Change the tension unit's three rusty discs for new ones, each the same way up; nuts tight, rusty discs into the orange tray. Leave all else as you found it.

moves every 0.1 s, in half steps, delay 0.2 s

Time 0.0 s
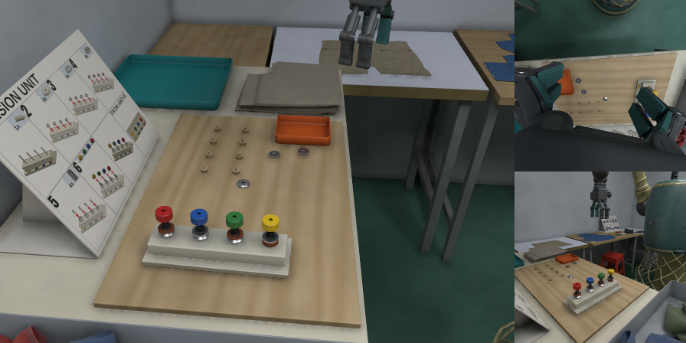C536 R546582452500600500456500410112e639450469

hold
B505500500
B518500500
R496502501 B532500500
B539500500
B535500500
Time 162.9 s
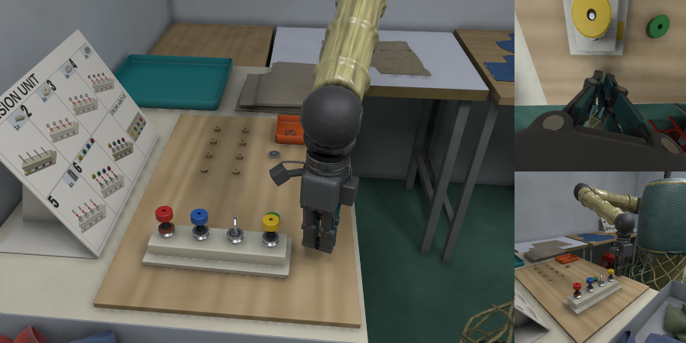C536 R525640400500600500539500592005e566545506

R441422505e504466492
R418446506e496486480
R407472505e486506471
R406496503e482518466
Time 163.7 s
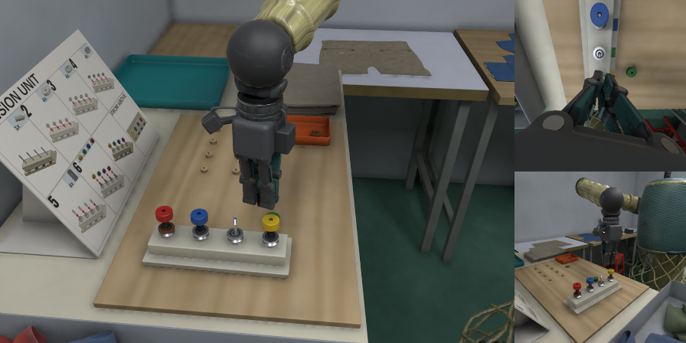C536 R498619402501600500539500592005e565539499

R481522500
R492518501
R498512501
R500508500
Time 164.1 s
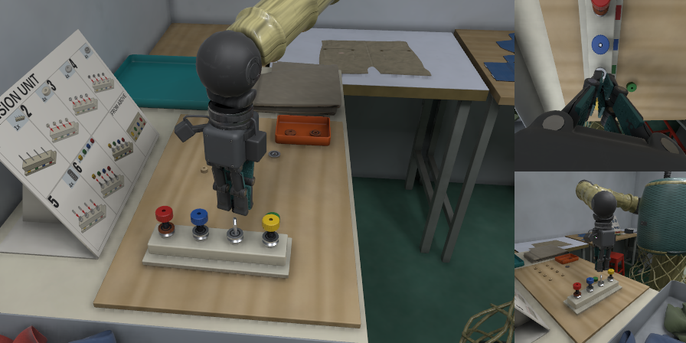C536 R490624402501600500539500592005e562543495

R500504500
hold
hold
hold
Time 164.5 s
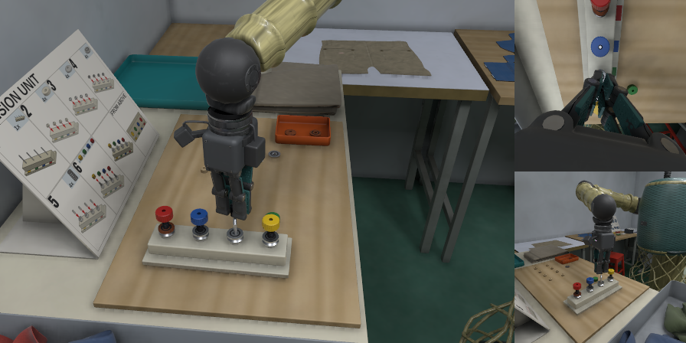C536 R490625402500600500539500592005e562543495

R502502499
hold
R502504499
R500506500
R500508500
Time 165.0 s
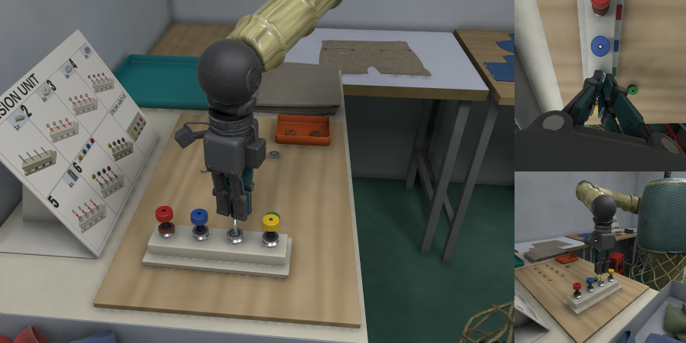C536 R490626402500600500539500592005e562543495

R500508500
R500508500
R500508500
hold
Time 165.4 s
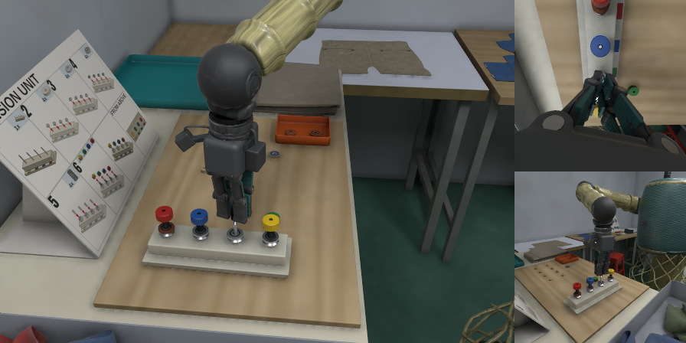C536 R490628402500600500539500592005e562544495

hold
hold
R501510497
R501520497
R499526498
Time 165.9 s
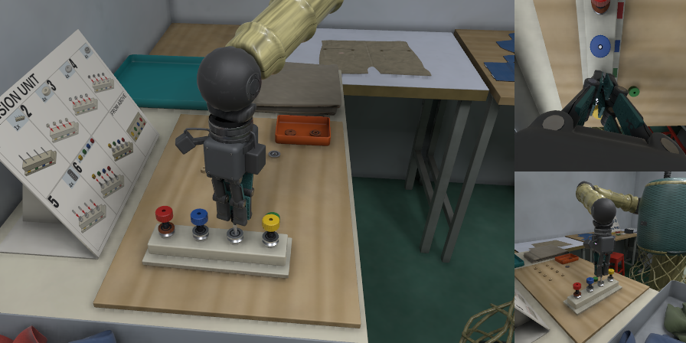C536 R490628402500600500539500592005e562544495

R500524500
R500520500e498516501
R500512500
R500506500
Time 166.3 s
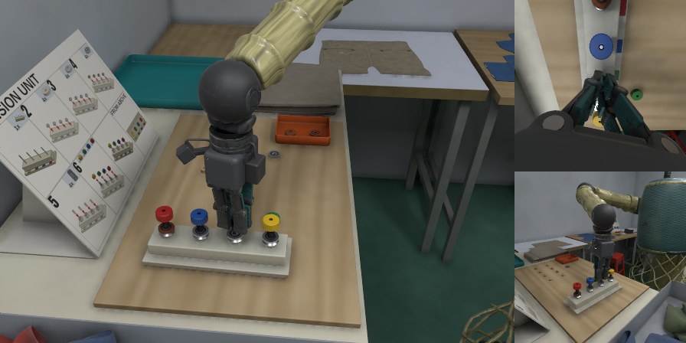C536 R490633402500600500539500592005e562547494

R500502500500500500518
hold
hold
hold
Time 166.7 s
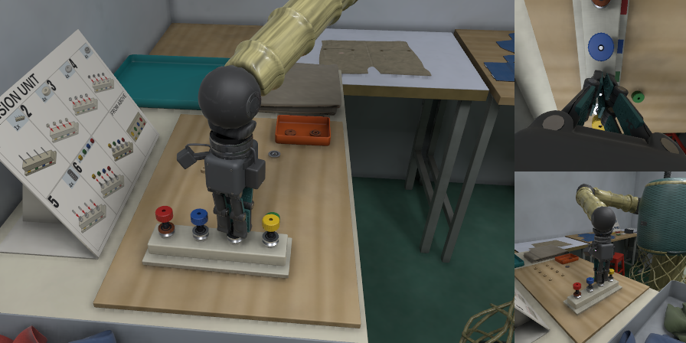C536 R490635402500600500539500592009e561548494

hold
hold
R500484500
R500466500
R503452501e503478503
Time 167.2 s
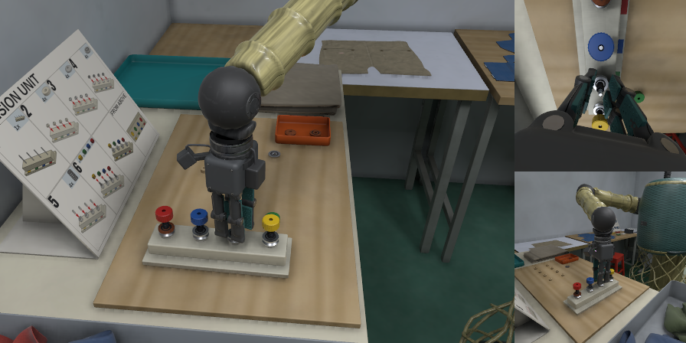C536 R490635402500600500539500592024e561548494

R503448503500498500518e508476510
R511454515500486500500e511474522
R523466530500474500500e517478539
R542496551500460500500e526494565
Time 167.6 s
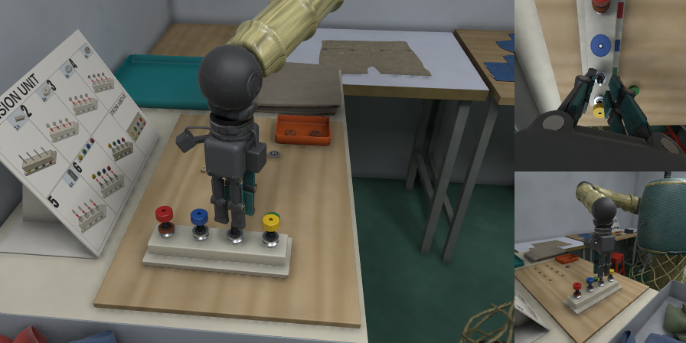C536 R490626402500600500539500592024e562543495

R554526569500452500500e531512580
R552552569499448498500e529528577
R542562558499448498500e524532561
R530562541500456500500e516534543
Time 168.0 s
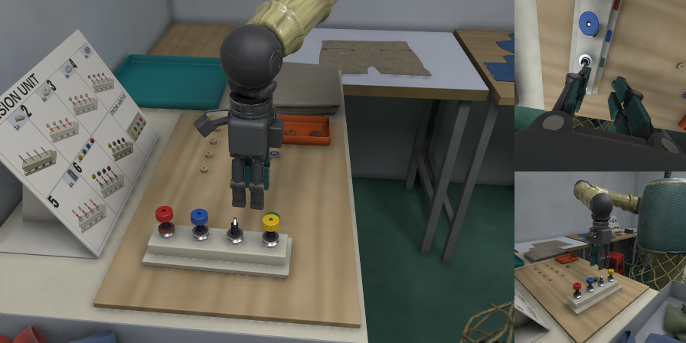C536 R498625413499600500513500599042e568542508

R524554528502466499500e512528530
R514540517501480497500e504524513
R507526508499492498500
R503514501500498500500
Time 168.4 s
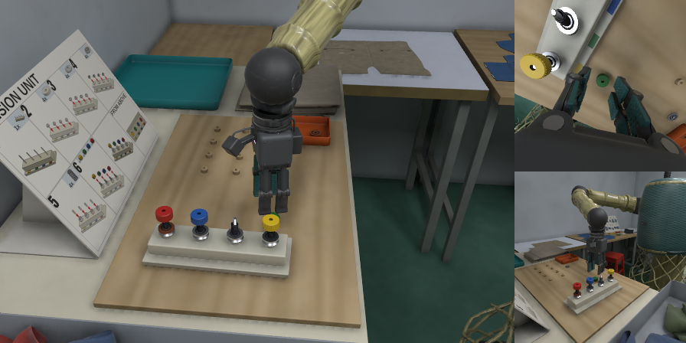C536 R505638422499600500480500598042e572548518

R500504500
hold
hold
R500510500
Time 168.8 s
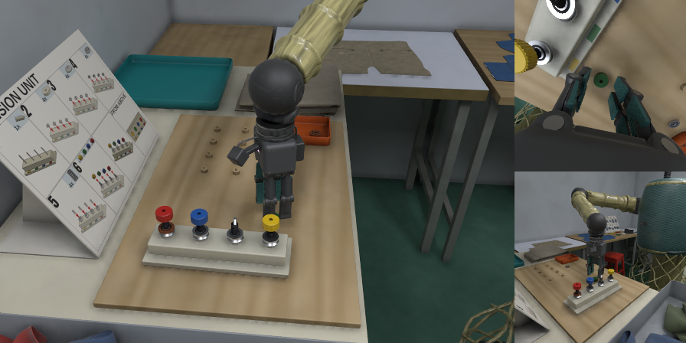C536 R506641424500600500476500597042e572551519

R500522500
R500530500
R498530501e497520499
R498524501e497520499
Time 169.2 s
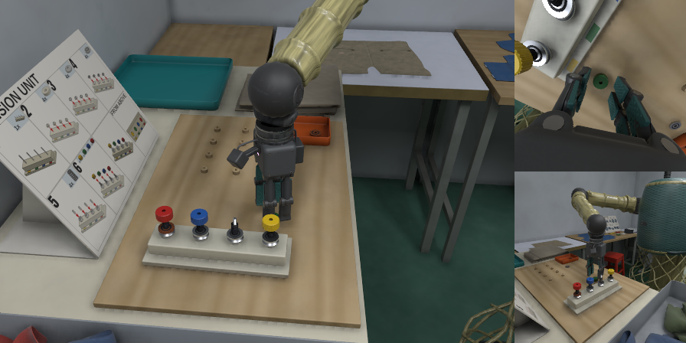C536 R506644424500600500476500597042e571551519

R500516500e497516499
R500508500e500502500
hold
hold
